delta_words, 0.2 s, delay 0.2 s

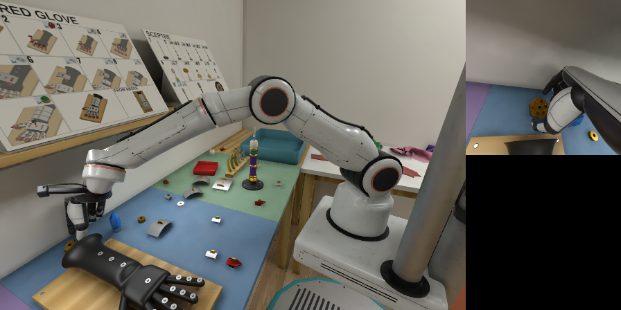R -459 460 506, -20 96 -19, -70 0 72, 48, tips 21 19 176, 22 114 178, 9 62 105, -14 58 94, -30 55 84. Base. Camera 1281, 0 37 93, 100 0 0

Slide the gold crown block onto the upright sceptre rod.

R right 1 down 6 open 1t500500500i500500500m501500499r500500500l500500499 B500500500
